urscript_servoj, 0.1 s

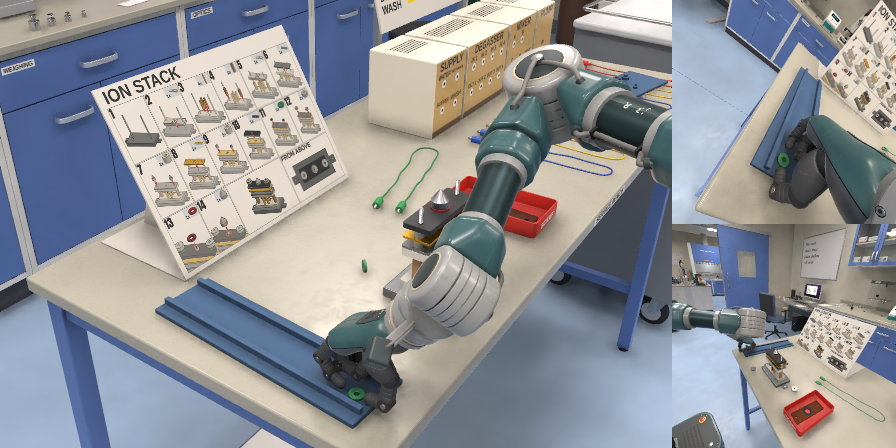R joints 88 43 -115 130 -147 83 -68, 445 -94 4, 2 0 -100, 97 -22 2, 17, tips 17 25 106, 17 69 107, 6 43 74, -10 40 66, -22 40 59. Torso joints 676. Base. Camera 167 528 636, 38 -78 -50, -90 -44 0
servoj([1.5290, 0.7548, -2.0095, 2.2747, -2.5611, 1.4497, -1.1797])
rq_move(211)
set_thumb([0.017, 0.025, 0.106])
set_index([0.017, 0.069, 0.107])
set_middle([0.006, 0.043, 0.074])
set_ring([-0.010, 0.040, 0.066])
set_little([-0.022, 0.040, 0.059])
set_torso([0.676])
set_base([0.000, 0.000, 0.0000])

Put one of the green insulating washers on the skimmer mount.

servoj([1.5289, 0.7548, -2.0102, 2.2746, -2.5621, 1.4506, -1.1793])
rq_move(248)
set_thumb([0.017, 0.036, 0.106])
set_index([0.018, 0.058, 0.107])
set_middle([0.007, 0.043, 0.074])
set_base([0.000, 0.000, 0.0003])
